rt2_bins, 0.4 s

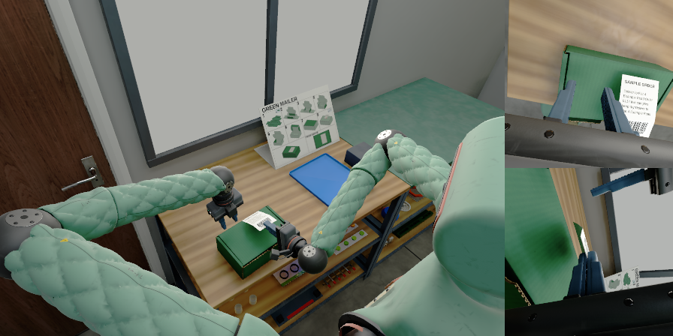R 595 -36 148, 97 8 -21, 21 2 98, 0. L 671 71 163, 1 -11 -99, 8 -99 11, 36. Base. Camera 50 389 1022, 62 -41 -66, -56 -83 0

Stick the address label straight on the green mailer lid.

0 127 131 127 128 128 128 255 128 128 128 128 128 128 171 128 128 128
